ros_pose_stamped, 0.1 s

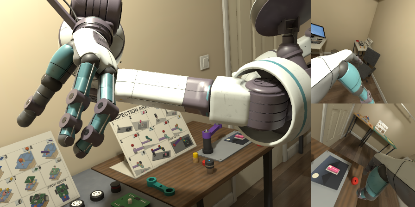R 532 -335 104, -8 0 -100, 1 -100 0, 34, tips 21 20 153, 21 95 154, 8 54 93. L -49 818 583, -8 71 -70, 99 10 0, 119, tips 21 14 152, 30 -130 154, 6 -130 154. Base. Camera -490 946 720, 79 -55 -27, -59 -80 -10
right_pose: {position: {x: 0.5316, y: -0.3346, z: 0.1045}, orientation: {x: -0.999, y: -0.005, z: 0.040, w: 0.001}}
right_gripper: {position: 0.0343}
right_thumb: {thumb_x: 0.0210, thumb_y: 0.0201, thumb_z: 0.1529}
right_index: {index_x: 0.0215, index_y: 0.0954, index_z: 0.1544}
right_middle: {middle_x: 0.0083, middle_y: 0.0542, middle_z: 0.0931}
left_pose: {position: {x: -0.0487, y: 0.8182, z: 0.5829}, orientation: {x: -0.617, y: -0.684, z: -0.260, w: 0.290}}
left_gripper: {position: 0.1190}
left_thumb: {thumb_x: 0.0214, thumb_y: 0.0135, thumb_z: 0.1519}
left_index: {index_x: 0.0299, index_y: -0.1296, index_z: 0.1536}
left_middle: {middle_x: 0.0057, middle_y: -0.1301, middle_z: 0.1545}
base: {forward: 0.0000, left: 0.0000, turn_left: 0.000}

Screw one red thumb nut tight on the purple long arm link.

right_pose: {position: {x: 0.5187, y: -0.3600, z: 0.0774}, orientation: {x: -0.994, y: -0.105, z: 0.017, w: -0.001}}
right_gripper: {position: 0.0339}
right_thumb: {thumb_x: 0.0209, thumb_y: 0.0206, thumb_z: 0.1529}
right_index: {index_x: 0.0214, index_y: 0.0956, index_z: 0.1544}
right_middle: {middle_x: 0.0082, middle_y: 0.0542, middle_z: 0.0933}
left_pose: {position: {x: -0.0483, y: 0.8177, z: 0.5831}, orientation: {x: -0.616, y: -0.684, z: -0.260, w: 0.290}}
left_thumb: {thumb_x: 0.0213, thumb_y: 0.0135, thumb_z: 0.1519}
left_index: {index_x: 0.0299, index_y: -0.1295, index_z: 0.1536}
base: {forward: 0.0000, left: -0.0001, turn_left: 0.000}
